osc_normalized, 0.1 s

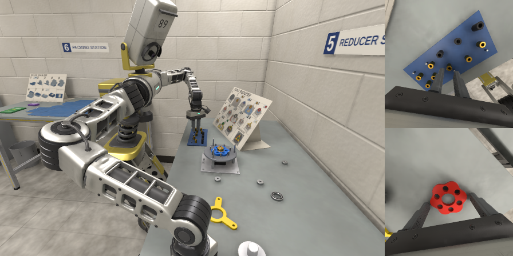R 272 -620 14, 0 1 -100, -71 -71 0, 96. L 295 193 50, 0 0 -100, -81 -58 0, 23. Base. Camera 275 -854 485, 0 93 -38, 100 0 1

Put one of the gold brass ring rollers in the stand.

[0.000, 0.000, 0.000, 0.000, 0.000, 0.000, -0.30, 0.000, 0.000, 0.000, 0.000, 0.000, 0.000, 0.58, 0.000, 0.000, 0.000]
